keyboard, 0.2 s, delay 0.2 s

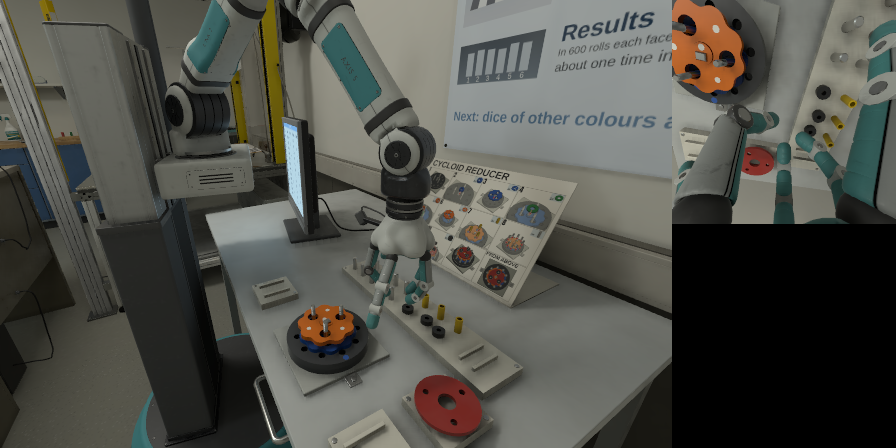R 107 321 471, 0 100 0, 97 0 -23, 30, tips 0 -23 146, 112 -37 130, 13 18 146, -13 18 146, -112 -37 129. Base. Camera 436, -1 37 93, 100 3 0

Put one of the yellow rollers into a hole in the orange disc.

> d18 w1 e1 x18 thumb 0 11 -5 index -7 2 6 middle -5 -9 -5 ring 5 -9 -5 little 4 1 4
